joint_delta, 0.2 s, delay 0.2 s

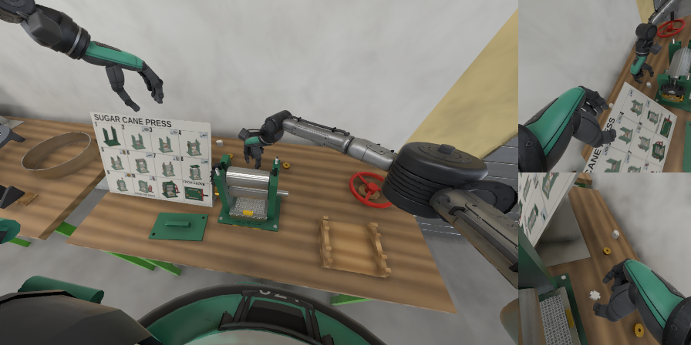R joints 75 4 -90 58 81 -51 13, 525 120 91, -26 2 -97, 71 68 -17, 28, tips 14 17 124, 15 76 125, 6 44 75, -10 40 66, -21 39 60. L joints 78 84 -58 101 105 -72 -19, 462 374 351, 0 -1 -100, -81 59 0, 42, tips 15 -19 125, 21 -76 125, 4 -75 125, -12 -76 122, -27 -78 109. Torso joints 342. Base. Head 10 48. Camera 95 14 575, 63 12 -77, 17 -98 -1

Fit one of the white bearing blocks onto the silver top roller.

R486490499477499509482500t500500500i500500500m500500500r500500500l500500500 L500500500500500500500501t501501500i499500500m500500500r500500500l500500500 B500500500
